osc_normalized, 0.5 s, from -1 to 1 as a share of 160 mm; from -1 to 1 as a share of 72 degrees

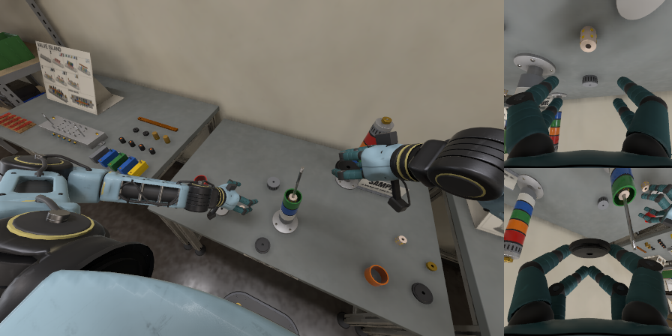R 484 -56 373, 52 45 -73, -65 76 -1, 49, tips 18 -30 131, 19 35 131, -19 6 131, -19 -6 131. L 434 205 105, 61 -29 -73, 43 90 0, 81, tips 18 48 131, 19 -48 131, -19 -48 131, -19 48 131. Base. Camera 123 31 711, 57 26 -78, 41 -91 0

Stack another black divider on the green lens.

[-0.101, 0.446, -0.004, 0.005, 0.000, 0.006, 0.40, 0.000, 0.000, 0.000, 0.000, 0.000, 0.000, 0.000, 0.000, 0.000, 0.000, 0.000, 0.000, 0.000, 0.003, -0.001, 0.000, 0.000, 0.000, -0.43, 0.000, 0.000, 0.000, 0.000, 0.000, 0.000, 0.000, 0.000, 0.000, 0.000, 0.000, 0.000, 0.000, 0.000, 0.000]
